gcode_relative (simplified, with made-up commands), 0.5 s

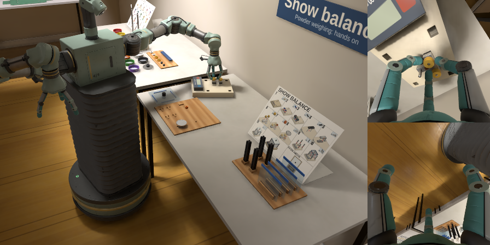R 339 -328 305, 0 0 -100, 0 100 0, 142, tips 0 -82 147, 71 41 147, -71 41 147. L 221 718 76, 8 2 -100, -81 58 -6, 30, tips 0 23 147, 20 -12 146, -20 -11 146. Base. Camera 1520 -662 1029, -62 54 -58, 64 77 2

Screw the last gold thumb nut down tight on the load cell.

T2 G91 G1 X-0.3 Y0.3 Z-7.1 A-3.8 B1.2 C48.9 S28.2
T2 M100 (thumb) 0.0 -1.9 0.5
T2 M100 (index) -2.1 1.0 0.0
T2 M100 (middle) 1.7 1.2 0.0
